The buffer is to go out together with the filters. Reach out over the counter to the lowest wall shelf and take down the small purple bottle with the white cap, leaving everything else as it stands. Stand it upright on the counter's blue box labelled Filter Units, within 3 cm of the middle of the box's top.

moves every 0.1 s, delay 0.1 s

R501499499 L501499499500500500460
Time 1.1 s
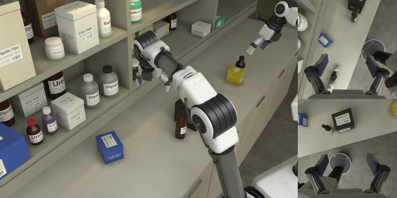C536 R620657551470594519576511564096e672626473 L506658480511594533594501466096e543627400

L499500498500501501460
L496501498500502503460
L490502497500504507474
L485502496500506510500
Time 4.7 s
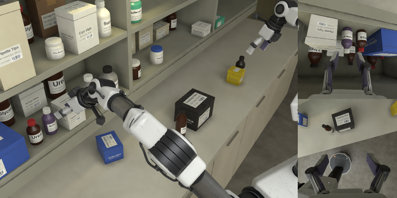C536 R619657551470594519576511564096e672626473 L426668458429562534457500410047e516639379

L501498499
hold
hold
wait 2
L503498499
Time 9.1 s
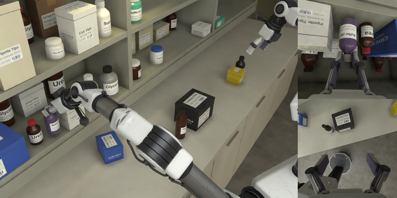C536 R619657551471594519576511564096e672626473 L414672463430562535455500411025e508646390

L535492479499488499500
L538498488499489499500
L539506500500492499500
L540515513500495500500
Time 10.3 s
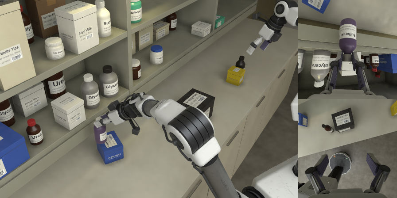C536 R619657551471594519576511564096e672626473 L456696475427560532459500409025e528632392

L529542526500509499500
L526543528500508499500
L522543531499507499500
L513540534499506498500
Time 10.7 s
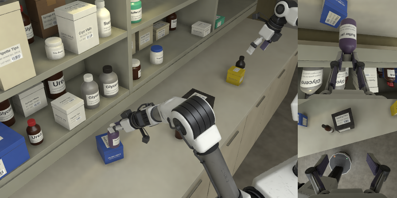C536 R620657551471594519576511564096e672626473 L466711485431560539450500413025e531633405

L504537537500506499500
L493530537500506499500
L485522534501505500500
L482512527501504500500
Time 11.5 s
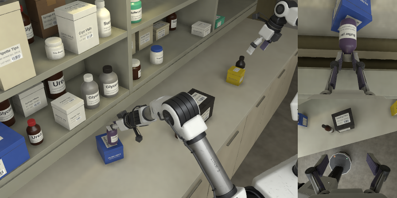C536 R619657551470594519576511564096e672626473 L461730510437562547441500420025e526647430

hold
hold
hold
hold
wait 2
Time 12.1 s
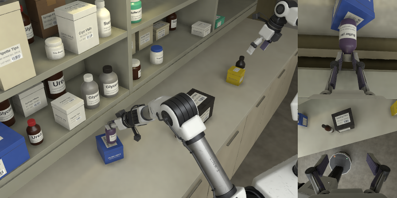C536 R620657551470594519576511564096e672626473 L459730511437561547440500420025e525649431

L500500498
hold
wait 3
L501500499
L501503499
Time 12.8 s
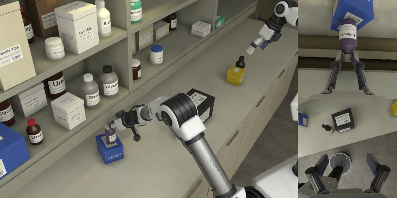C536 R620657551470594519576511564096e672626473 L459731511437561547440500420025e525649431

L501504499
L501504499
L501503499
L501499499
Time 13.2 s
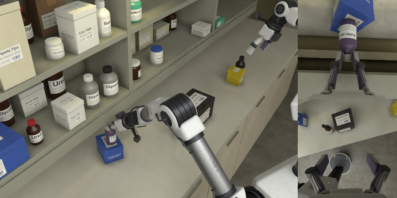C536 R620657551470594519576511564096e672626473 L459732511437561547440500420025e524649432

L501499499
hold
hold
hold
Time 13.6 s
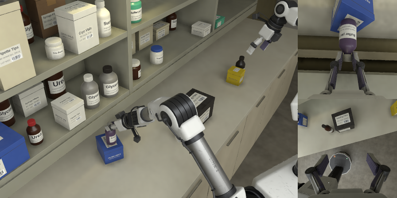C536 R619657551470594519576511564096e672626473 L459732511437561547440500420025e524649432

hold
L501499499500500500535
hold
hold
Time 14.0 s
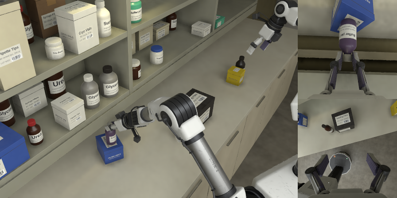C536 R620657551470594519576511564096e672626473 L459732511437561547440500420031e524649432

hold
L501499498
L505499495
L511499491
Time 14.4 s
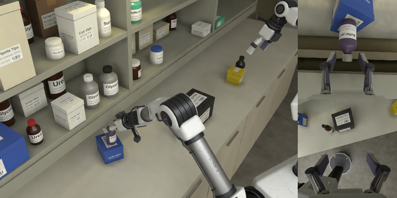C536 R620657551470594519576511564096e672626473 L459732511437561547440500420060e524649432

L520498484
L528496478500500500536
L534492474498500498500
L536489473497500497500
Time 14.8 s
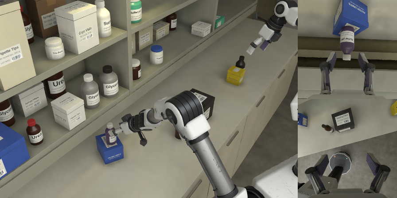C536 R620657551470594519576511564096e672626473 L468731504437561548440500420066e528645428

L532488476497500496500
L526488480496500495500
L518490486496500495500
L512493490
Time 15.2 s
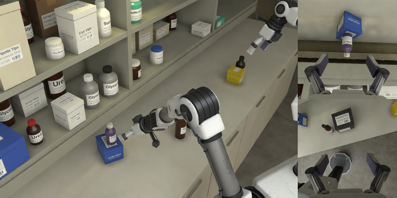C536 R620657551470594519576511564096e672626473 L480726496440567545440500420096e538636421

L507496494499500498500
hold
L501499499
hold
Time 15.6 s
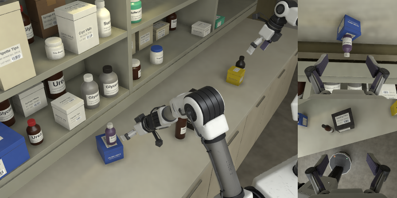C536 R620657551470594519576511564096e672626473 L482725494442569544440500420096e540634419

hold
hold
hold
hold
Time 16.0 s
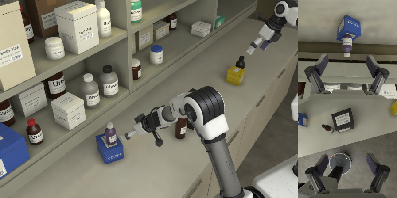C536 R620657551470594519576511564096e672626473 L482725494442569544440500420096e540634419

hold
hold
hold
hold
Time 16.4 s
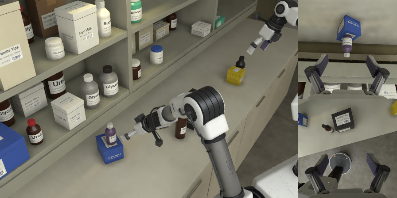C536 R620657551470594519576511564096e672626473 L482725494442569544440500420096e540634419

done
